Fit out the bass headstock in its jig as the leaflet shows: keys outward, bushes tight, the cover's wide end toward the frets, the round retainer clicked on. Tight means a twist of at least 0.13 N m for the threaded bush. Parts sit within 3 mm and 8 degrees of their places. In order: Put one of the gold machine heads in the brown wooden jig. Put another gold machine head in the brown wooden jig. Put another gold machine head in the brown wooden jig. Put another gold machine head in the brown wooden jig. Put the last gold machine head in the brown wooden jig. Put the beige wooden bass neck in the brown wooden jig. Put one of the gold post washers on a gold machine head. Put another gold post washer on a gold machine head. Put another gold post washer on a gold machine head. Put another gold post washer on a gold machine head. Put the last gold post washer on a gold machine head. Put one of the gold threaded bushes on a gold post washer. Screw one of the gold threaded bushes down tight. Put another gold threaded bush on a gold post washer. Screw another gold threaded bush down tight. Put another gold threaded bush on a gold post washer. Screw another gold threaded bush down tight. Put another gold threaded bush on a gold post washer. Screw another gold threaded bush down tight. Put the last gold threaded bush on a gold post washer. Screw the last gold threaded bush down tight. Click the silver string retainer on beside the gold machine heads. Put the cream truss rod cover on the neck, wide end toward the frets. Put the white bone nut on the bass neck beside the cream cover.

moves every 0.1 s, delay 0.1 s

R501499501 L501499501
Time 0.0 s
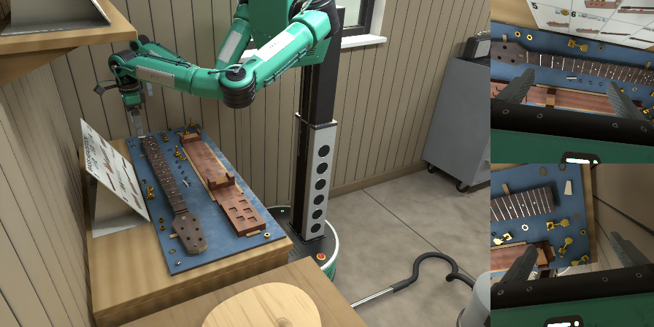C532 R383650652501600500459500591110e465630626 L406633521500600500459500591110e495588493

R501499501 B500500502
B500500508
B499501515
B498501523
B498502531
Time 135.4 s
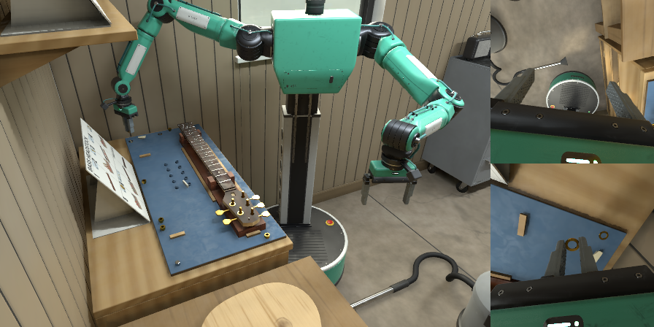C532 R364684619499600500419499559020e415555645 L599664453500600500400500500110e661619522

R523499440e491497470
R524500441e492499471
R526499444e493502474
R527498448499500500500
R523498458
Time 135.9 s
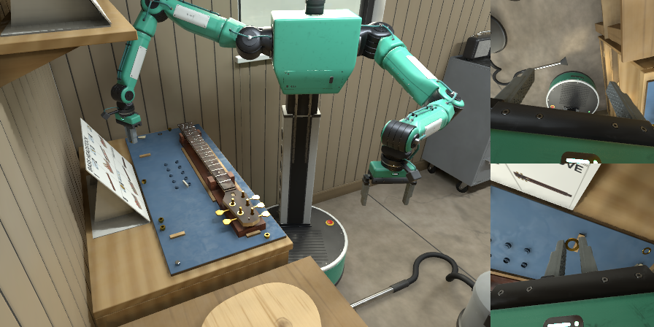C532 R375683589500600501419499559020e412553631 L599664453500600500400500500110e661619522

R518499469
R512499481
R509499488
R511498485
R517498477
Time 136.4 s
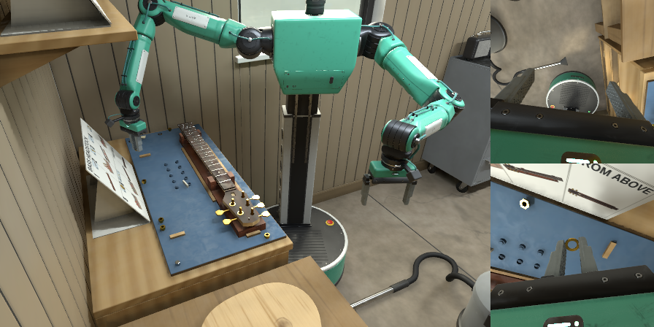C532 R386682571500600500419500559020e410555625 L599664453500600500400500500110e661619522

R526499466
R534499459
R536499458
R534499463
R526498474
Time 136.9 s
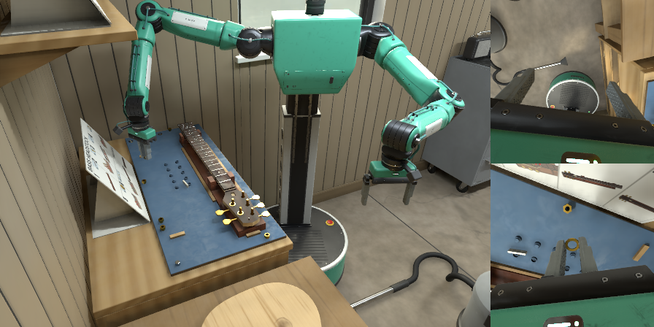C532 R400682552500600500419500559020e407562619 L599664453500600500400500500110e661619522

R519498484
R515499489
R513499489
R521499483
R531499476
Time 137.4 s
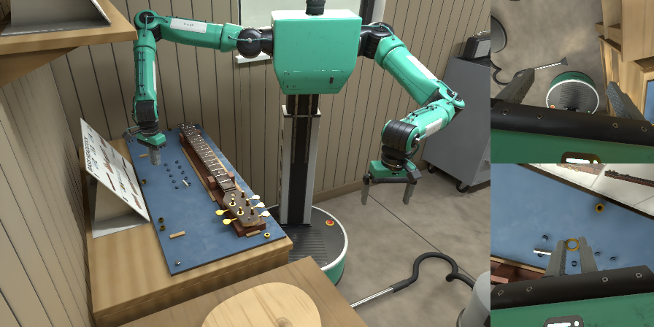C532 R411682542500600500419500559020e406569615 L599664453500600500400500500110e661619522

R540499470
R546499468
R544498472
R537498479
R525499487
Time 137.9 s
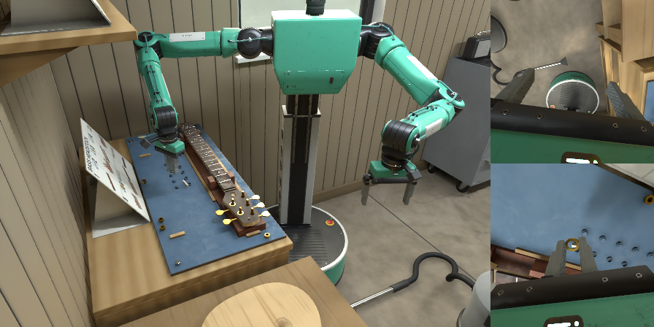C532 R432682527500600500419500559020e404588607 L599664453500600500400500500110e661619522

R516499492
R517499493
R522499490
R534499485
R546498481e511538471
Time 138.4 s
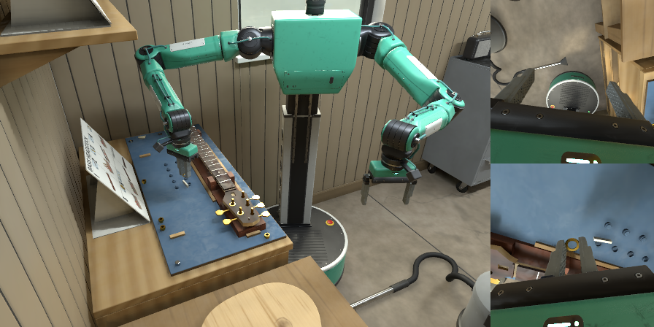C532 R444682521500600500419500559020e406600601 L599664453500600500400500500110e661619522

R555499479e516541463
R561499479
R563499481
R562498483
R559499485
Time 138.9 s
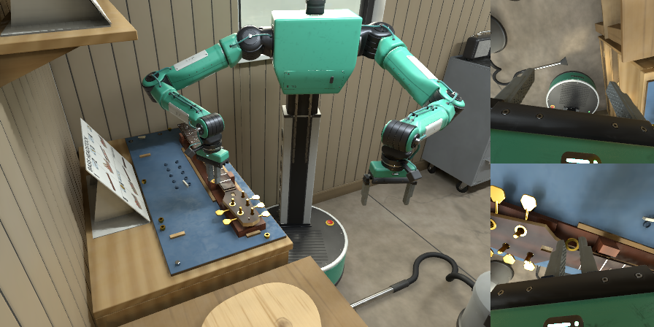C532 R473682510500600500419500559020e415621583 L599664453500600500400500500110e661619522

R551501487499499500500
R533508492
R516514497
R505510500
hold
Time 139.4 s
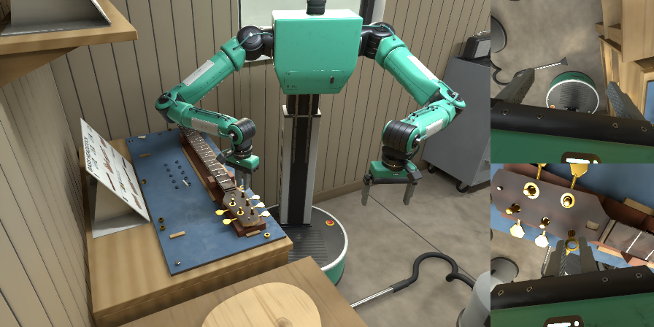C532 R495685504500600500419500558020e428634569 L599664453500600500400500500110e661619522

hold
hold
hold
hold
R500499501
R499499501
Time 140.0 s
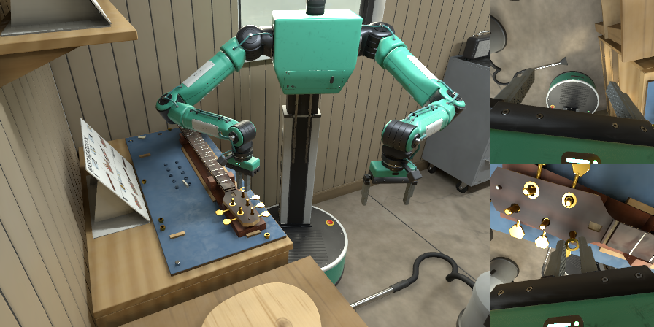C532 R495687504500600500419500558020e428635569 L599664453500600500400500500110e661619522

hold
hold
hold
R501505500
R500512500
R500515501
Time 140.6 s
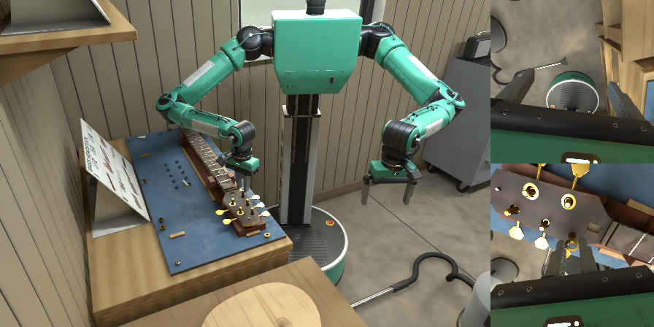C532 R495688504500600500419500558020e428635569 L599664453500600500400500500110e661619522

R500514501
R501510501
R501506501
hold
hold
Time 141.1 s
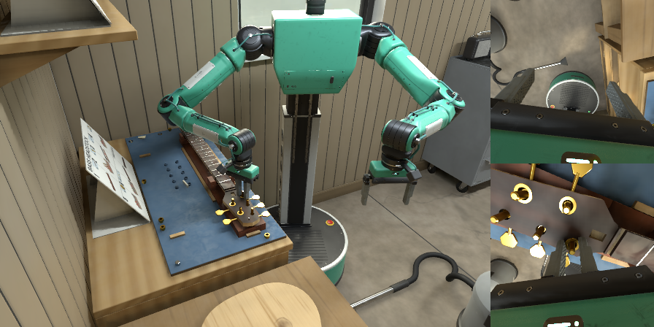C532 R495695504500600500419500558020e429637570 L599664453500600500400500500110e661619522

hold
R501499501500501500514
R501499501500501500508
R501499501500500500500
hold
R500492501
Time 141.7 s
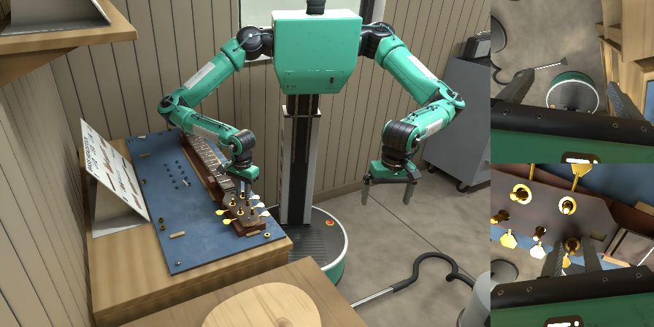C532 R495695504500600500419500559028e429637570 L599664453500600500400500500110e661619522

R500478501e497491494
R492470504
R475471510
R459479516
R446490521
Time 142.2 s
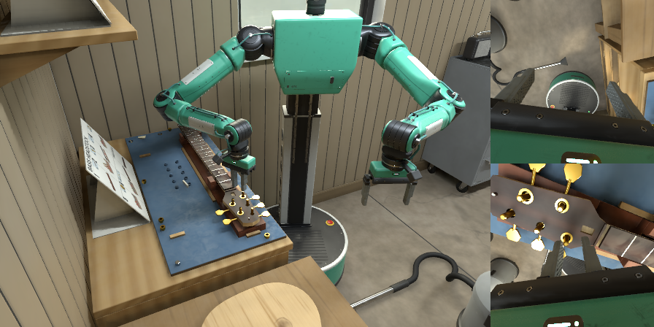C532 R490684505500600500419500559028e424631572 L599664453500600500400500500110e661619522

R441498524
R440499525
R441499526500500500504
R442499527
R448499526
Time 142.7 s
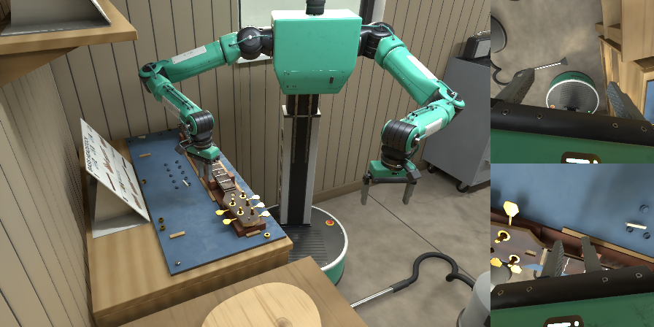C532 R458682517500600499419501559028e409609594 L599664453500600500400500500110e661619522

R458499523
R470499518
R481499512
R486499510
R484499512
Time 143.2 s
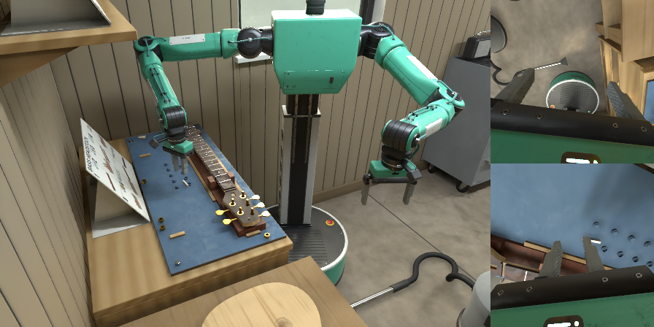C532 R437682527500600499419501559032e404590607 L599664453500600500400500500110e661619522

R476498518
R465499527
R458499534
R457499538e505465515
R460498536
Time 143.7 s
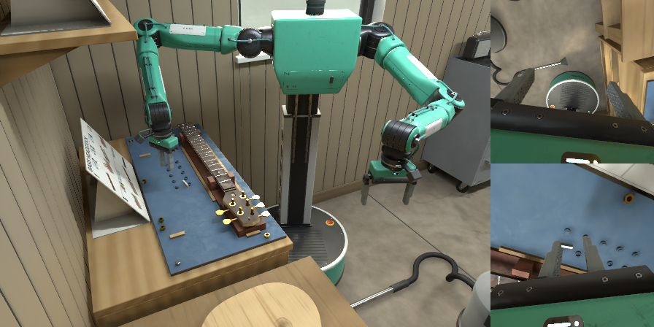C532 R421682538500600499419501559032e405573613 L599664453500600500400500500110e661619522

R469498529
R479499521
R489499513
R490499513
R484499519
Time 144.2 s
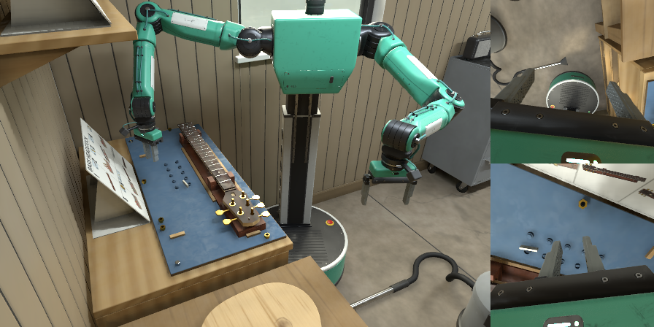C532 R405682551500600499419501558032e407562618 L599664453500600500400500500110e661619522

R476499529
R469499540
R466498546
R468498546
R474499540
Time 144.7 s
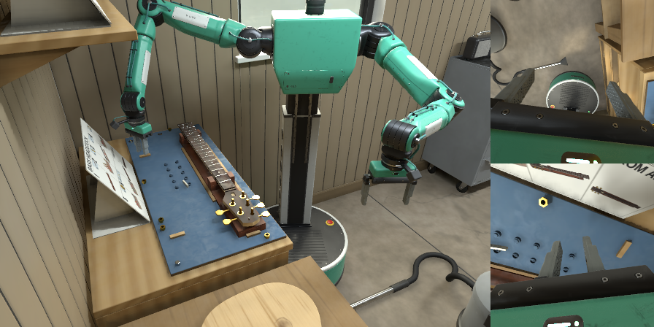C532 R390682568500600499419501558032e410554623 L599664453500600500400500500110e661619522

R482499530
R489499520
R492499515
R491499519
R487499528
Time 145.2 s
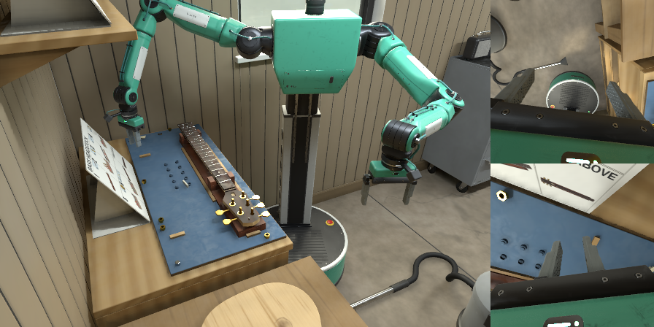C532 R380682582500600499419501558032e411552629 L599664453500600500400500500110e661619522

R481499540
R477499552
R476498559
R477499561
R478499562
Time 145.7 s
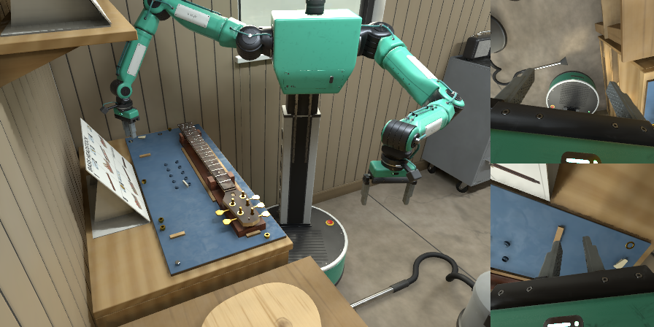C532 R370682602500600499419501558032e414552639 L599664453500600500400500500110e661619522

R480499562
R482503557
R487510545
R491519529
R496528515
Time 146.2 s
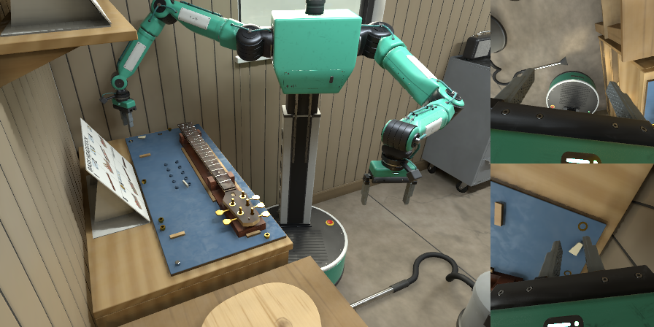C532 R357684635500600499419501558032e417560653 L599664453500600500400500500110e661619522

R499530505
R500526501e490520488
R501517501e492512488
R501507501e497506495
Re499503499
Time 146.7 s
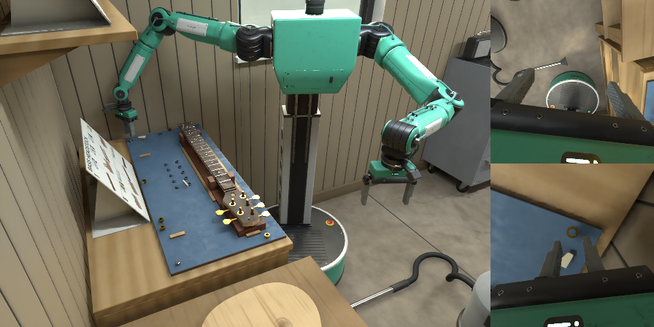C532 R355699639500600499419501558032e413571651 L599664453500600500400500500110e661619522

hold
hold
R500509500e498511499
R498518499e498521501
R498517498e498522502
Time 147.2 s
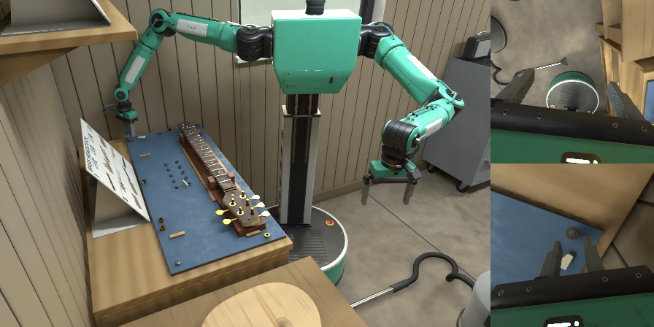C532 R355701639500600500419500558032e413573651 L599664453500600500400500500110e661619522

R500512499e499515501
R501507500e499509499
R501504500e500509502
R501502501
hold
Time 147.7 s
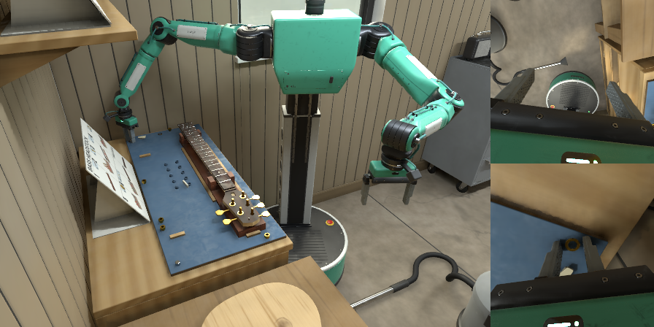C532 R355707638500600500419500558032e413581652 L599664453500600500400500500110e661619522

hold
hold
R501501501500500500468
R501500501
R501499501
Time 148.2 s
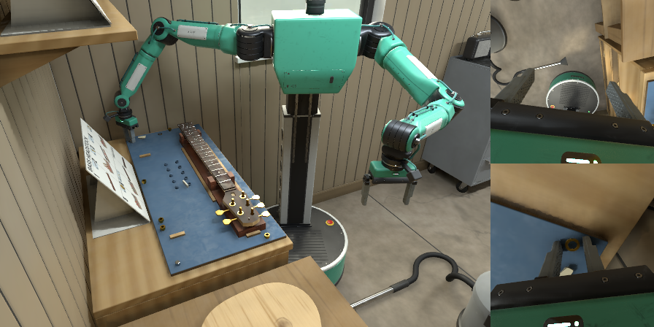C532 R355707639500600500419500558027e413581652 L599664453500600500400500500110e661619522

R500499501500500500507
hold
R500499501
hold
R501499500500500500473
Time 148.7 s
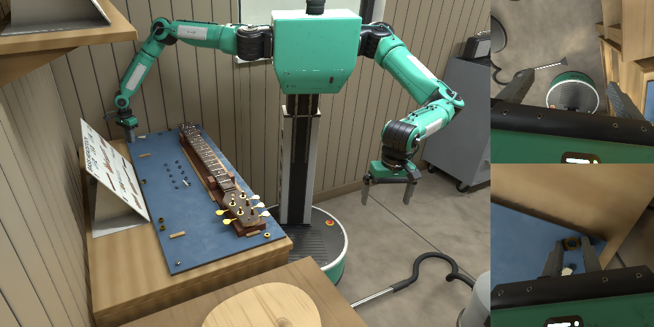C532 R354707639500600500419500558027e413581652 L599664453500600500400500500110e661619522

hold
hold
hold
hold
hold
R501487501
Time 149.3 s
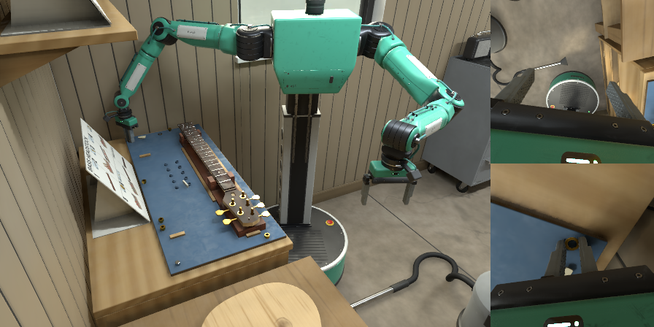C532 R354707639500600500419500558020e413581652 L599664453500600500400500500110e661619522

R501475501
R502472502
R502476501
R501486500
hold
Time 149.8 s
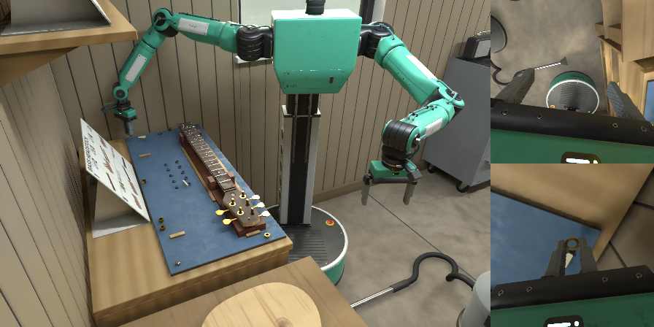C532 R355696639500600500419499558020e415573655 L599664453500600500400500500110e661619522

hold
hold
hold
hold
hold
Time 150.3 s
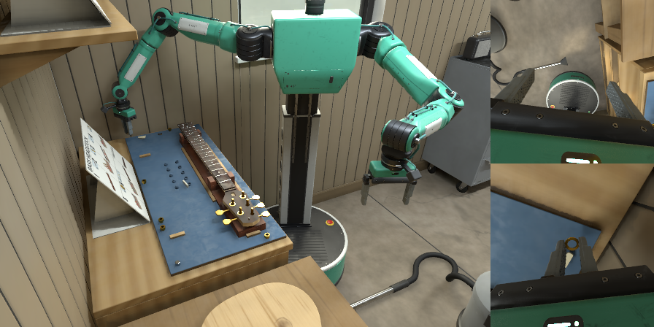C532 R354696638500600500419500558020e415572655 L599664453500600500400500500110e661619522

R502499502
hold
hold
hold
R501484500
R502470497
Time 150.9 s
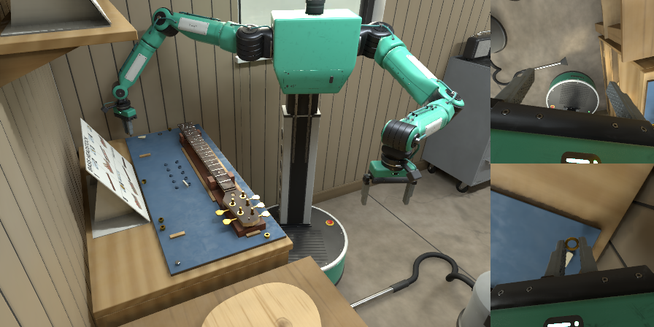C532 R355696639500600500419500558020e415572655 L599664453500600500400500500110e661619522

R508466483
R514470465
R518482450e496477479
R521494440499500500500e491485472
R523500438
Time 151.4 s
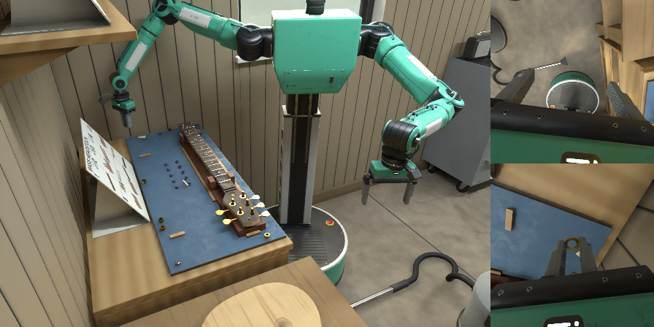C532 R360682624499600500419499559020e417558652 L599664453500600500400500500110e661619522

R524499439
R526499440
R528499442
R525498451
R521498459
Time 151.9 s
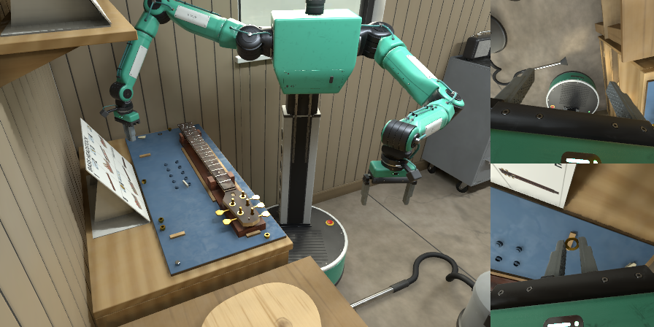C532 R374682591500600500419500559020e412555637 L599664453500600500400500500110e661619522

R515499473
R511499483
R511499486
R513499482
R520498470
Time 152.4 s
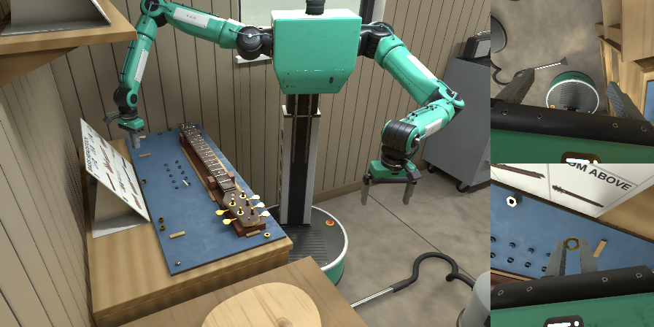C532 R382682576500600500419500559020e410557632 L599664453500600500400500500110e661619522

R528498459
R535499454
R538499453
R533499461
R527498470
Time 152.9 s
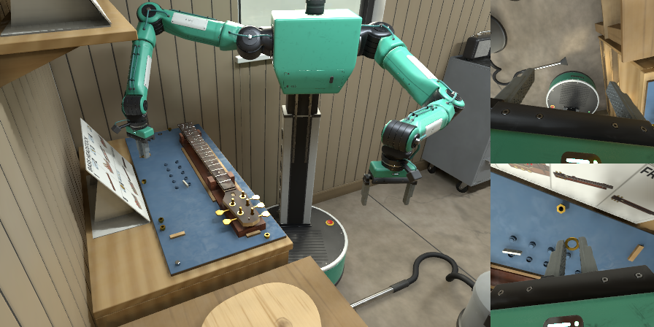C532 R398682554500600500419500559020e407564623 L599664453500600500400500500110e661619522

R519498482
R513499489
R514499487
R520499481
R531499472
